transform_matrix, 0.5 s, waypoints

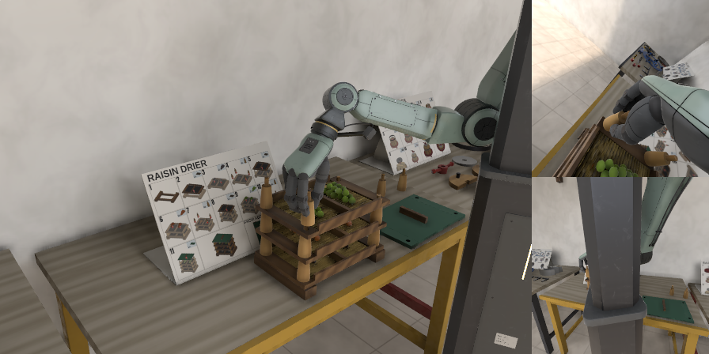R -260 483 251, 0 0 -100, -93 37 0, 20, tips 20 34 148, 31 74 150, 8 73 150, -14 51 68. Base. Camera -1239 168 782, 84 36 -41, 40 -92 1
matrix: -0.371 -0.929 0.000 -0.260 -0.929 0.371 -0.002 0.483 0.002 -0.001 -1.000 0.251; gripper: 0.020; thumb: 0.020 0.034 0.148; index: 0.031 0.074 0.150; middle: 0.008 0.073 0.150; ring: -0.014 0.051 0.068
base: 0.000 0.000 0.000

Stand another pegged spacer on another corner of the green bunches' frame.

matrix: -0.371 -0.929 0.000 -0.259 -0.929 0.371 -0.002 0.488 0.002 0.000 -1.000 0.246; gripper: 0.005; thumb: 0.021 0.042 0.146; index: 0.030 0.068 0.148; middle: 0.008 0.071 0.149
